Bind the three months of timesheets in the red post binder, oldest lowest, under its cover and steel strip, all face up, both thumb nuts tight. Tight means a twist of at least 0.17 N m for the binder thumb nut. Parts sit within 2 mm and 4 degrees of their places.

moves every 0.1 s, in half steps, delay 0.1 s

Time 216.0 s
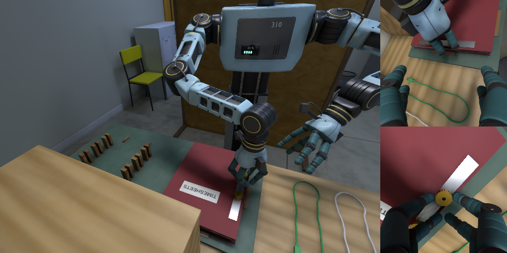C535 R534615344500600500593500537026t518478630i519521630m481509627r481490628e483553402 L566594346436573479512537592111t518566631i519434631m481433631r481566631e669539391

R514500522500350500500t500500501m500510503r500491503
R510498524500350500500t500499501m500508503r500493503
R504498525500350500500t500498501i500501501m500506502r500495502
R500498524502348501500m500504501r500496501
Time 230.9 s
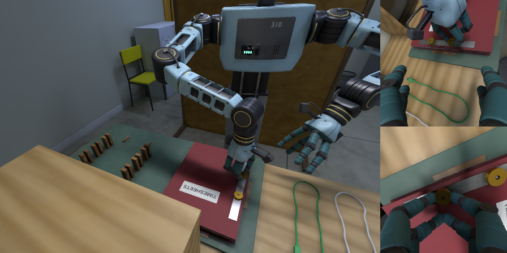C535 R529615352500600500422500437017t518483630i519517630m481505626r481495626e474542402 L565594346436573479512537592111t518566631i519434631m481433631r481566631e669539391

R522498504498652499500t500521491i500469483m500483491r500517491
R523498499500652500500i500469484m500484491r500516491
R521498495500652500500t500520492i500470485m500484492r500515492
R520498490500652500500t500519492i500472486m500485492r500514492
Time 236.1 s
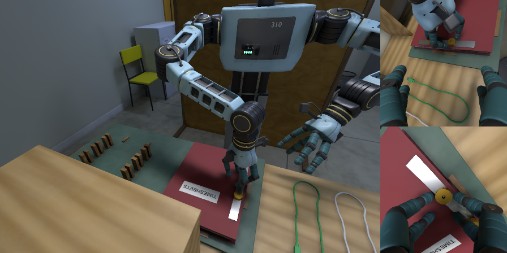C535 R528615346500600500542500409028t518478631i519522631m481522631r481477631e477540400 L565594346436573479512537592111t518566631i519434631m481433631r481566631e669539391

R496500522500624500500t500503499i500496499m500495499r500505499
R500500524498640499500t500513495i500479492m500480492r500520492
R504500525498644499500t500521490i500468483m500469484r500531484
R510498524498646499500i500470484m500475486r500525486
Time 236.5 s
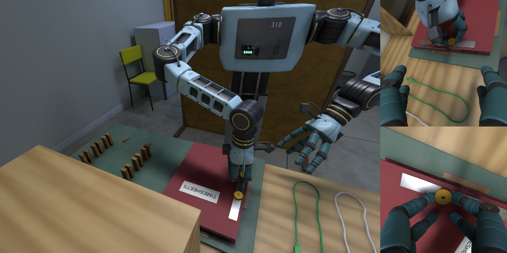C535 R527615349500600500486500401020t518482630i519518631m481514629r481486629e475541401 L565594346436573479512537592111t518566631i519434631m481433631r481566631e669539391

R515498520500648500500t501519493i500473487m500486493r500514493
R520498517500648500500t501516494i500477489m500489495r500511495
R522498511500648500500t501514495i500479491m500491496r500509496
R523498506498648499500t500511497i500484494m500496499r500504499
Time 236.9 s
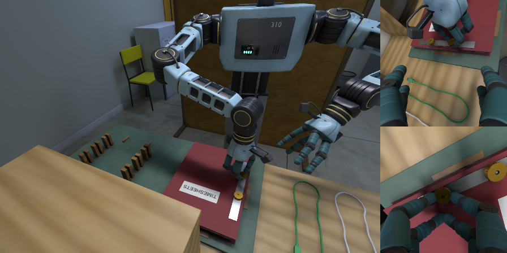C535 R529615353500600500418500442018t518483630i519516630m481505626r481494626e474543402 L565594346436573479512537592111t518566631i519434631m481433631r481566631e669539391

R523498502498648499500t500506499i500491498m500503502r500497502
R522498496498648499500i500491497
R520498492498648499500t501506499i500493498m500504502r500496502
R518500488500650500500t501505499i500495498m500505501r500495501
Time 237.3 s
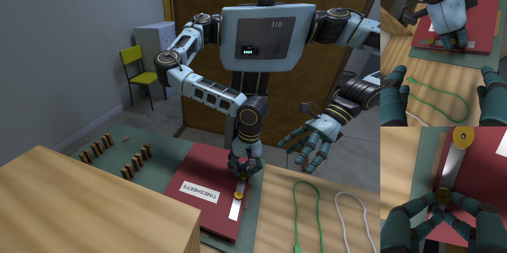C535 R533615353500600500402500520019t518481631i519517631m481508628r481492628e476545402 L566594346436573479512537592111t518566631i519434631m481433631r481566631e669539391

R514498483500650500500t501504499i500496499m500505501r500495501
R510500480500648500500t500503499i500497499m500505501r500495501
R505500479498648499500i500498499m500504501r500496501
R501500478498648499500i500496499m500502501r500498501
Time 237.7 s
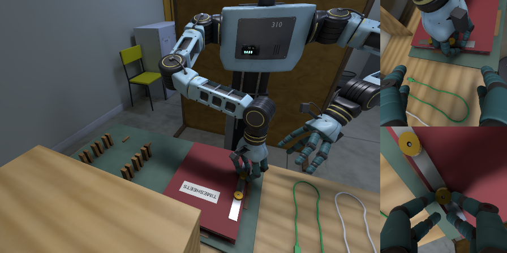C535 R537615351500600500449500586021t518481631i519518631m481513629r481487629e480548401 L566594346436573479512537592111t518566631i519434631m481433631r481566631e669539391

R500500480500648500500t501506498i500492497m500497499r500502499
R496500482500648500500t501507498i500490497m500494498r500506498
R491500481500648500500t500508498i500488497m500493498r500507498
R487498483500640500500i500487496m500494498r500506498
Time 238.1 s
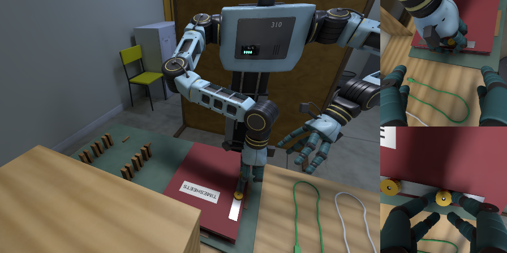C535 R537615347500600500528500596020t519482631i519518631m481512629r481487629e483550401 L565594346436573479512537592111t518566631i519434631m481433631r481566631e669539391

R488498489500602500500
R492500494499558502500t500506498i500491497m500501500r500499500
Rt500504499i500493498m500504502r500496502
Rt500503499i500494498m500506502r500495502
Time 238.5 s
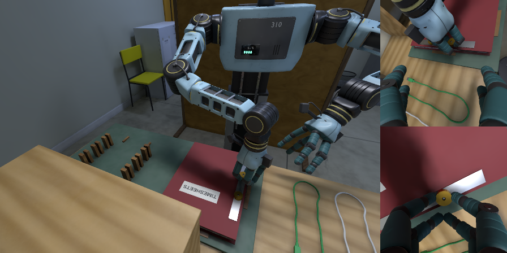C535 R535615345500600500579500561020t518482631i519518631m481507628r481492628e484552401 L565594346436573479512537592111t518566631i519434631m481433631r481566631e669539391

R499500502498502499500t501500500i500498500m500509503r500492503
Rm500507502
Rt500501500
R499500502m500501500
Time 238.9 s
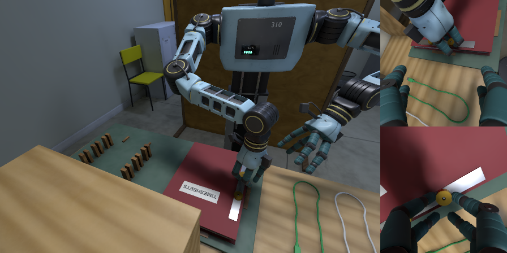C535 R535615345500600500581500559021t519481631i519519631m481515630r481485630e484552401 L566594346436573479512537592111t518566631i519434631m481433631r481566631e669539391

Rt500501500i500499500r500500499
R500500500t501500500i500500499m500499500r500501500
R503500502500474500500t500498500i500502500m500501500r500499500
R509500509500428500500t500495500i500504500m500504500r500496500
R512500518500384500500i500504500
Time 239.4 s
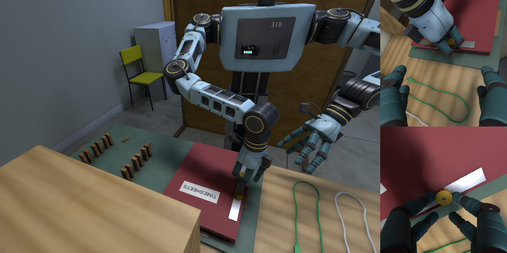C535 R535615345500600500577500564024t519481631i519521631m481516631r481483631e484552401 L565594346436573479512537592111t518566631i519434631m481433631r481566631e669539391

R511500523500358500500
R506500526500348500500
R500500527500346500500i500502500
R496500526500344500500
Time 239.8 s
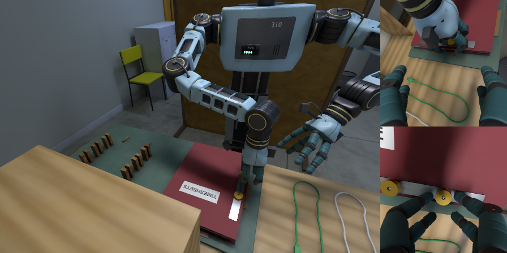C535 R537615348500600500511500599031t519476631i519524631m481520631r481480630e483550401 L566594346436573479512537592111t518566631i519434631m481433631r481566631e669539391

R491500526500344500500i500501500
R490500520500370500500
R492498514500416500500i500499500m500502500r500499500
Rt500512500i500488500m500497501r500503501
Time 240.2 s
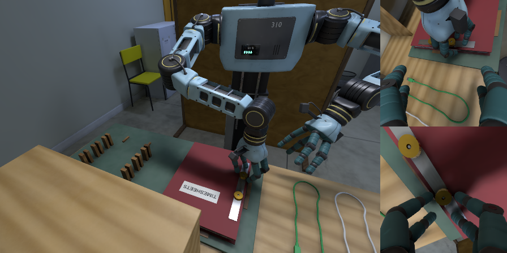C535 R536615351500600499436500577032t519476631i519525631m481520630r481480630e479547401 L565594346436573479512537592111t518566631i519434631m481433631r481566631e669539391

hold
Rt500506500i500492500r500504501
Rt500500499i500499499m500495500r500505500
Rm500494500r500506500
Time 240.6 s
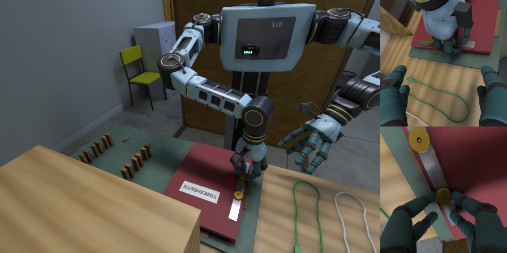C535 R536615352500600500428500570021t519482633i519519632m481518631r481483631e479547401 L566594346436573479512537592111t518566631i519434631m481433631r481566631e669539391

Rt500511497i500487496m500491497r500509497
R500500500500510500500t500523491i500471487m500478489r500524488
R502500497500530500500t500532483i500459474m500466476r500534476
R502498497500548500500t500533481i500457470m500469476r500530476
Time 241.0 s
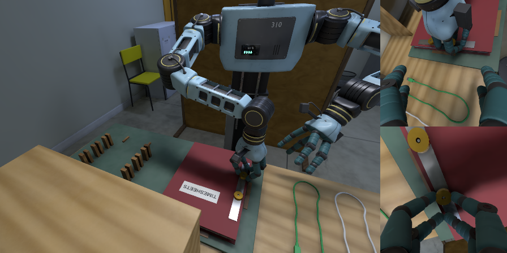C535 R536615351500600500430500571018t519483632i519517631m481506628r481495628e479547401 L566594346436573479512537592111t518566631i519434631m481433631r481566631e669539391

R503498495500560500500t500530483i500458472m500473480r500526480
R503498495500564500500
R502498494500566500500t500530483i500457471m500473480r500526480
R502498494498566499500
